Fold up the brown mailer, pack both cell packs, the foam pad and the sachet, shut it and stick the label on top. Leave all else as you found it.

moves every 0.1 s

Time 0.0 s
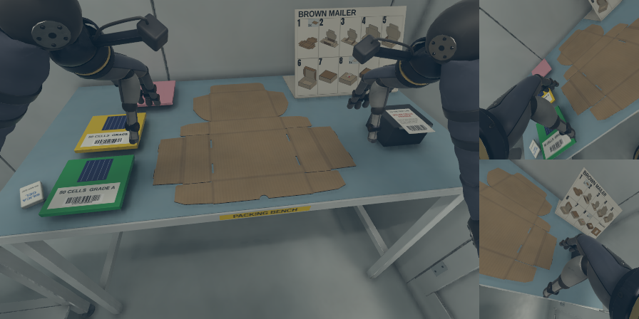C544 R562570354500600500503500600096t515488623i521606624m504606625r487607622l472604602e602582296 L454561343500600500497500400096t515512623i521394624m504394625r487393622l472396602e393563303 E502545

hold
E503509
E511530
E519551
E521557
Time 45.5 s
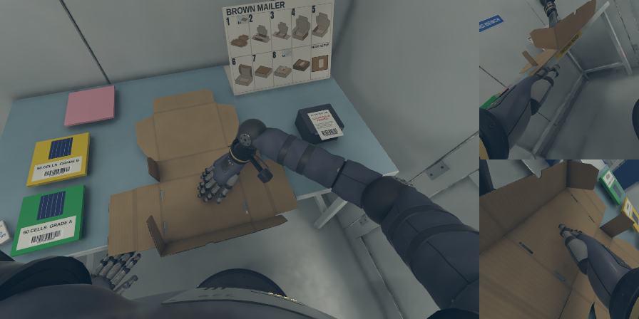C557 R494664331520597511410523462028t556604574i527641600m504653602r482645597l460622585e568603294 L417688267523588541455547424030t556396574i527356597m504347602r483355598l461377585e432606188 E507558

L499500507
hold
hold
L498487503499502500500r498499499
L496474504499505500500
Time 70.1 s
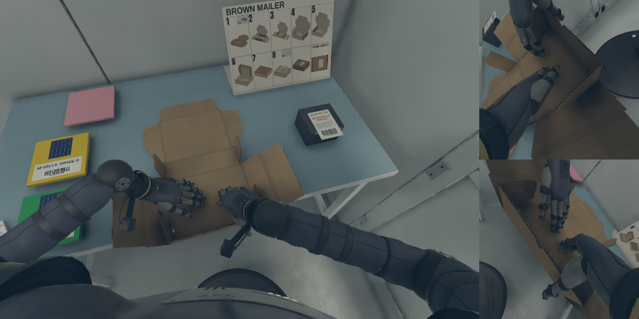C557 R494661306499600500434500575096t516485622i521604625m504607625r487607621l472605602e587618264 L446664311476597496406476475029t556396574i526357597m504347602r482355598l461377585e383605250 E507558

R499516506t499504501 L494510498
R500511503t499504501 L497498499m500524520
R500507502 L499485500
L499471502496499507500
L499460503498499502500m501513508e496494511
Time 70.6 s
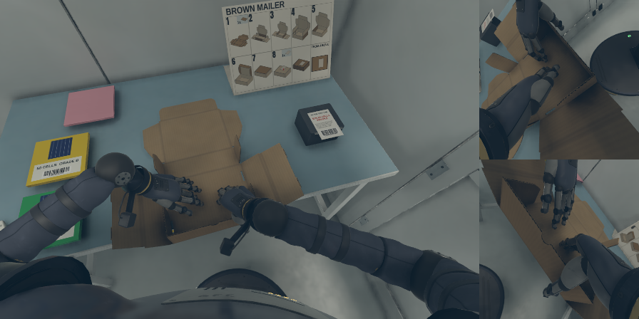C557 R493664307499600502434498575096t515489623i521604625m504605625r487607621l472605602e587618263 L446659310472596494407471476020t556396574i526357597m503364618r482355598l461377585e383605253 E507558

R501506500 L500450506501497495500m501490492e492490505
Rm500501501 L501449507502495489500m501479483
Rm500501501 L500460509499493488500m500479483
Rt500501500 L498474512495492489500
L495490517491490490500m500496496
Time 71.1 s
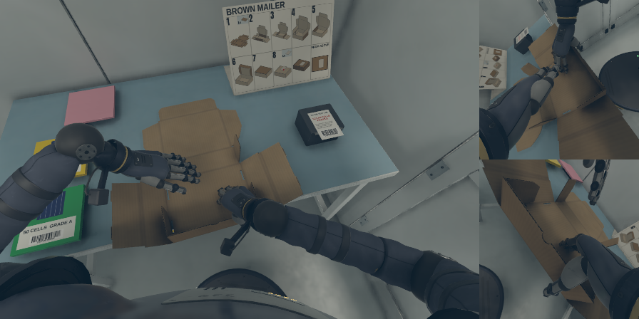C557 R493664308498600502434497575096t515490623i521604625m504607625r487607621l472605602e587619263 L447635314489599491407486467029t556396574i526357597m504348603r482356598l461377585e380600255 E507558

L492501519488489491500
Rm500500501 L491506520486488492500
Rt501502500 L491507519486488492500
Rm500500501 L492507519487488492500
R502506500497500498500 L492507519487489492500
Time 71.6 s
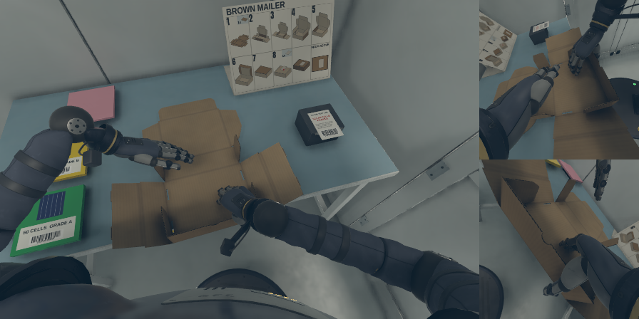C558 R493664307498600502434497575096t516492623i521604625m504607625r487607621l472605602e587619263 L443637323509594468414491450029t556396574i526357597m504347602r482356598l461377585e383603259 E507558

Rt500501500 L492508518487489492500
Rt500501501m500499501 L491508518487488492500
L491507518487488492500
L491507518487488492500
R501506500t499501500 L491508518488489492500
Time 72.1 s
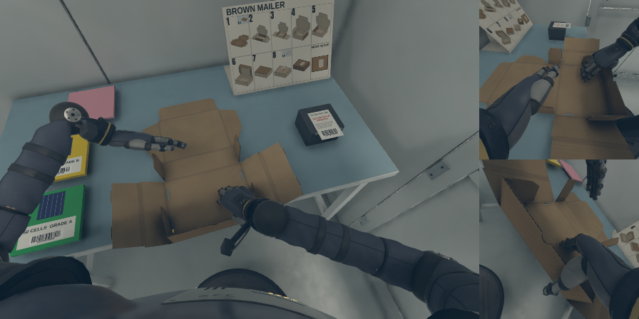C557 R494664307498600502434497575096t516491624i521604625m504608625r487607621l472605602e587618263 L440640331531581450425489435029t556396574i526357597m504347602r482356598l461377585e387606265 E507558

L492508518487489492500
L492508518487488492500
Rm500498501 L491508518487488492500
L491508517487489492500
L492507515488489492500
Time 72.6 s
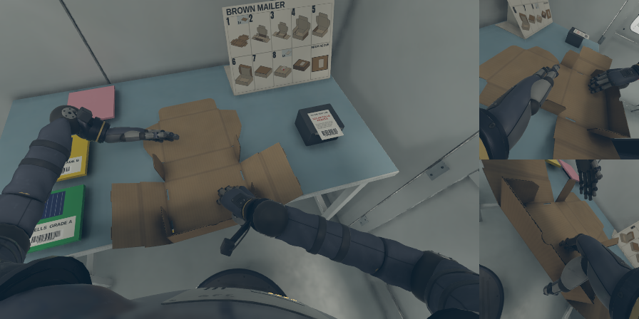C558 R493664308498600502434497575096t516492623i521604625m504607625r487607621l472605602e587619263 L436643340554561442438483424029t556396574i526357597m504347602r482355598l461377585e392608272 E507558

L495505510493493495500
hold
hold
L500501500500500501500
hold
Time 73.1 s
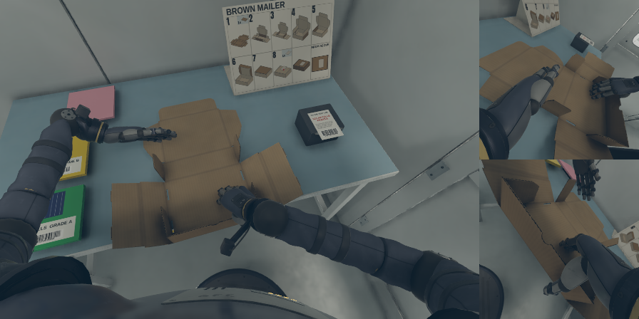C558 R493664308498600502434497575096t516492623i521604625m504607625r487607621l472605602e587619263 L435644342560555442442480421029t556396574i526357597m504347602r482355598l461377585e393608274 E507558

hold
Rm501498501
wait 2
R501508499 L500514495
R501510499 L501526489
Rm500498501 L504524483
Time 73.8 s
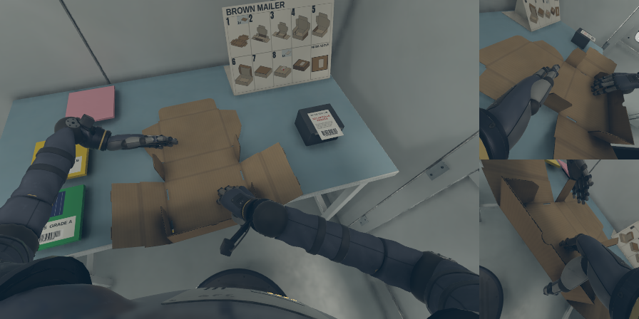C557 R493664308498600503434497575096t516492623i521604625m504606625r487607621l472605602e587619263 L435650339560555442442480421029t556396574i526357597m504347602r482355598l461377585e394609272 E507558

L505513481502499501500
L505504482509500502500
L504499484515500504500
L504497486518500505500
L504498486518500505500
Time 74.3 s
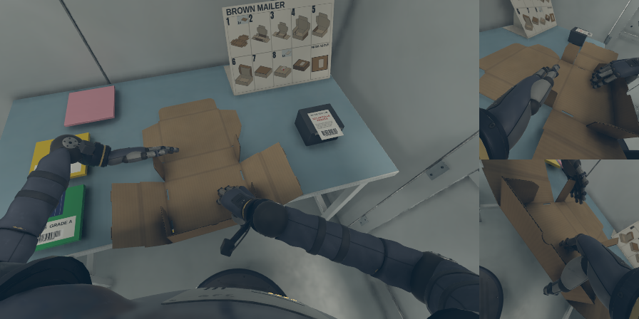C557 R493664308498600503434496575096t516492623i521604625m504606625r487607621l472605602e587619263 L438652330556570456443495418029t556396574i526357597m504347602r482356598l461377585e391611257 E507558

L505500486518500505500
L505502485517500505500
L505503485517500505500
L504505485518500505500
Rm501498502 L504507485518500505500r501500500
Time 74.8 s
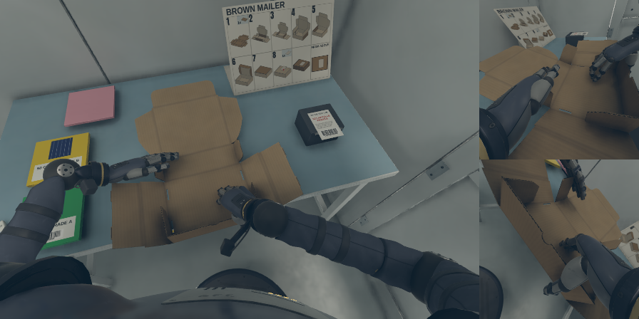C557 R493664308498600503434496575096t516492623i521604625m504606625r487607621l472605602e587619262 L440654323548586483443516420029t556396574i526357597m504347602r482355598l461377585e391612238 E507558

L505508485518500505500
L505509485517501505500
L504511486517501505500e519504467
L504513487518500505500
L504513489517500505500
